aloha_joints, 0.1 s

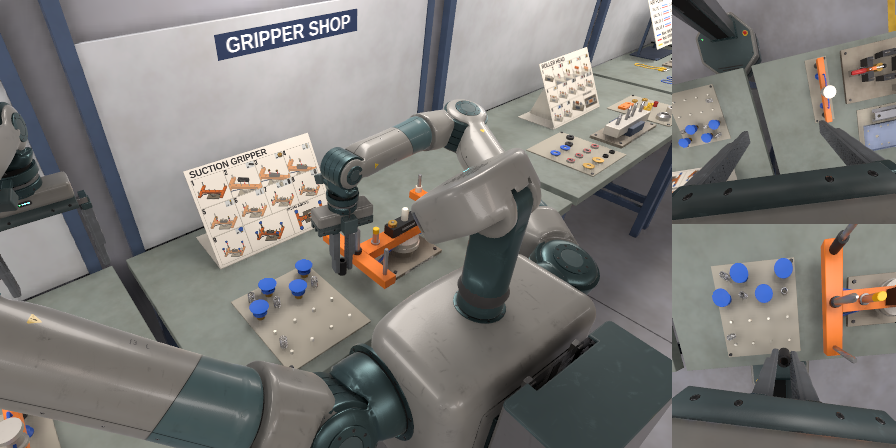R joints 105 25 -90 121 -76 88 105, 463 -52 183, 1 1 -100, -16 -99 -1, 21. L joints -23 132 31 88 128 -92 18, 544 472 376, 0 0 -100, 0 100 0, 128. Torso joints 681. Base. Camera -194 397 887, 67 -44 -59, -56 -83 -2
[-0.399, 2.296, 0.536, 1.530, 2.226, -1.609, 0.314, 1.00, 1.835, 0.444, -1.574, 2.116, -1.322, 1.535, 1.833, 0.16, 0.681, 0.000, 0.000, 0.000]

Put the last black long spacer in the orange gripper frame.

[-0.400, 2.296, 0.535, 1.531, 2.225, -1.608, 0.315, 1.00, 1.882, 0.586, -1.544, 2.166, -1.250, 1.589, 1.751, 0.00, 0.681, 0.000, 0.000, 0.000]
